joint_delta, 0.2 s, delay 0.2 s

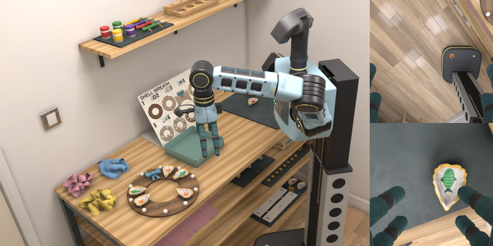R joints -54 22 96 65 53 -93 68, -178 -667 98, 2 0 -100, -96 -29 -1, 54, tips 19 -35 131, 19 35 131, -19 35 131, -19 -36 131. L joints -17 141 28 76 -43 102 -78, 450 356 525, 0 0 -100, 0 -100 0, 112, tips 19 66 131, 19 -66 131, -19 -66 131, -19 66 131. Torso joints 773. Base. Camera 545 1399 1242, -3 -85 -53, -99 9 -10

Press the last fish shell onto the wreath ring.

R500525502408490545446501t500500500i500501500m500500500r500500500 L500499500501499499500500 B500500500
